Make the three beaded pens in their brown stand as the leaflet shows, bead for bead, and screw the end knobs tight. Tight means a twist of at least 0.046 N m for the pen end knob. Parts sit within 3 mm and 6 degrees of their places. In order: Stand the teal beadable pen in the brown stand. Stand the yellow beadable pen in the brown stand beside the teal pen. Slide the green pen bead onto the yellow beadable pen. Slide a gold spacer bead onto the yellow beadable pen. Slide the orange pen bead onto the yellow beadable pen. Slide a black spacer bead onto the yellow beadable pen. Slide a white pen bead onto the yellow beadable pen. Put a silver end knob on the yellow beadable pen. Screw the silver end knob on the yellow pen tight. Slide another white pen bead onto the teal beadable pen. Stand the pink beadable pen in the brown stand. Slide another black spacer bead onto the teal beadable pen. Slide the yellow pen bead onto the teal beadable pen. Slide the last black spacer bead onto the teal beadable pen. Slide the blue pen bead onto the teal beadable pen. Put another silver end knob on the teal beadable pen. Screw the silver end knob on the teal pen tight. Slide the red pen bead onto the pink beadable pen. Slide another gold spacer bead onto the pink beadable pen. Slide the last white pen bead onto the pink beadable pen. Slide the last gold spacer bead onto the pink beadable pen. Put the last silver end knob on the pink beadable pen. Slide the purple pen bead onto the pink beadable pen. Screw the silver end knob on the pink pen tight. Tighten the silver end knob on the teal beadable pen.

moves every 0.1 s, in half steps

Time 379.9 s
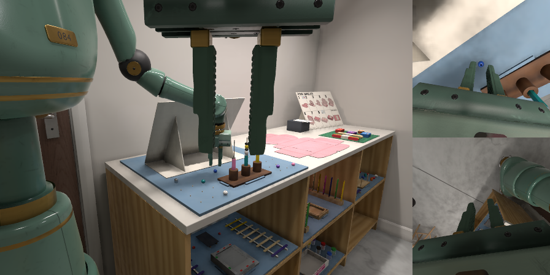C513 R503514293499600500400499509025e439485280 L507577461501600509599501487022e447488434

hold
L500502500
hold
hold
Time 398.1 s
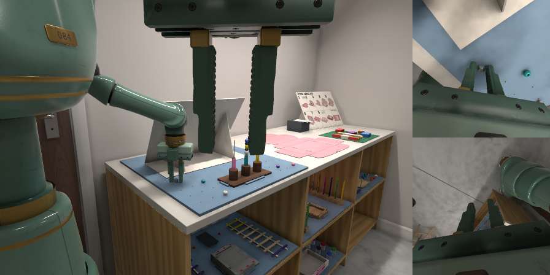C513 R503514293499600500400499509025e439485280 L473583438499600499599501487020e413493419

L500500500500500500497
L500500500500500500497
L500498500500500500497
L500498500500500500497
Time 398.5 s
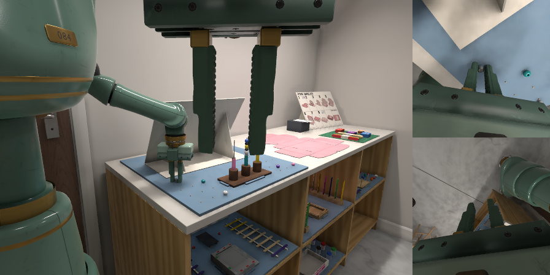C513 R503514293499600500400499509025e439485280 L473583438499600499599501487014e413493419

L497500499500500500497
L497500499500500500497
hold
L500500500500500500497
hold
L500500500500500500497
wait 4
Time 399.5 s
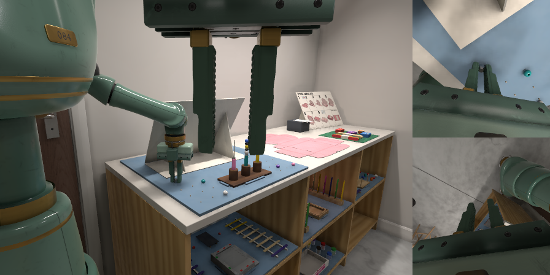C513 R503514293499600500400499509025e439485280 L473583438499600499599501487013e413493419

L500498500
L500492500
L503482501
L509470501
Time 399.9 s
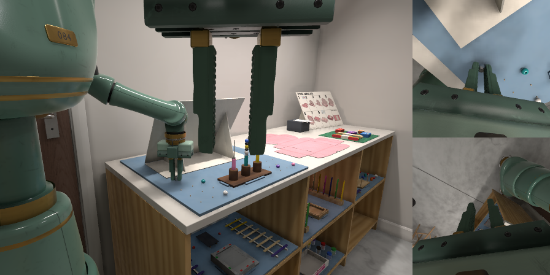C513 R503514293499600500400499509025e439485280 L473580438499600499599501487013e413493419

L520456503e500500500
L531444504
L545434507
L556430510500498500500
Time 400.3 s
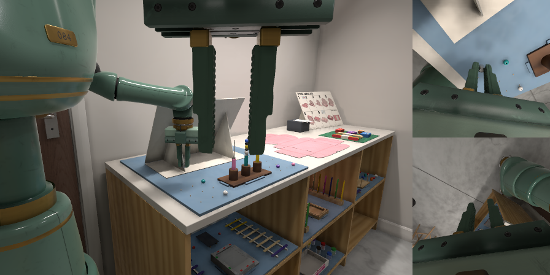C513 R503514293499600500400499509025e439485280 L481568439500600499599500487013e415493418

L564432513
L570438518
L574442523
L577442526e577496515
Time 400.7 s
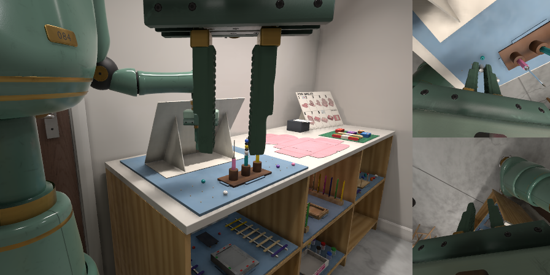C513 R503514293499600500400499509025e439485280 L496554443500600499599500488013e427494418

L578448521
L581452518
L583458517
L582466516
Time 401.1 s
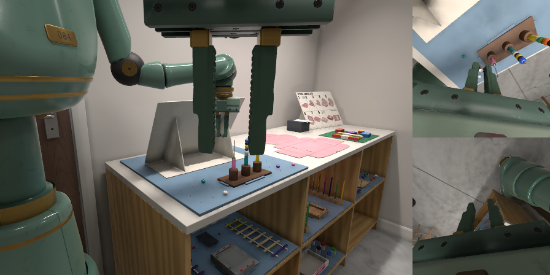C513 R503514293499600500400499509025e439485280 L514545448499600499599501488013e445491421

L579476514
L572486511
L560492508
L548496510
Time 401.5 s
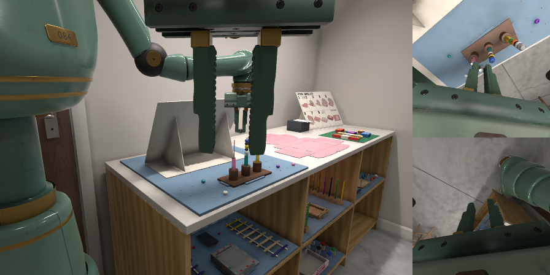C513 R503514293499600500400499509025e439485280 L529542450499600499599501488013e461485425

L534500507
L525504504
L516502503
L507502502
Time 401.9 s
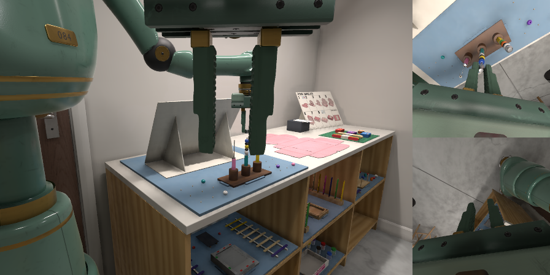C513 R503514293499600500400499509025e439485280 L533543451499600499599501488013e466481427

hold
L500500500
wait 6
L499504498
L499506498
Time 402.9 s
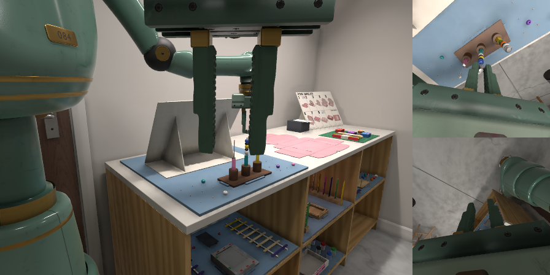C513 R503514293499600500400499509025e439485280 L533543451499600499599500488013e467481427

L497506499
L498504501
L498506501
L500504500
